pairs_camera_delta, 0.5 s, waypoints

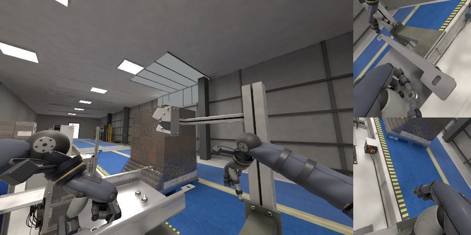R 228 294 476, 0 99 -13, 0 13 99, 96, tips 15 -12 123, 21 106 124, 4 106 125, -13 107 122, -28 104 102. L -181 261 260, 0 99 -13, -92 -5 -38, 5, tips 18 -32 107, 18 -60 108, 6 -43 66, -9 -40 58, -21 -39 53. Camera 1626, 0 -99 13

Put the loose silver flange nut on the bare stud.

R: position x=+0 y=-1 z=-1 rotation rx=+0.1 ry=+0.0 rz=+0.0 | L: position x=-2 y=-20 z=+19 rotation rx=+0.2 ry=-21.6 rz=+2.6 grip=-5 thumb thumb_x=+0 thumb_y=-5 thumb_z=-3 index index_x=+1 index_y=+6 index_z=-3 middle middle_x=+0 middle_y=-1 middle_z=-2 ring ring_x=-1 ring_y=-3 ring_z=-2 little little_x=+0 little_y=-1 little_z=-2
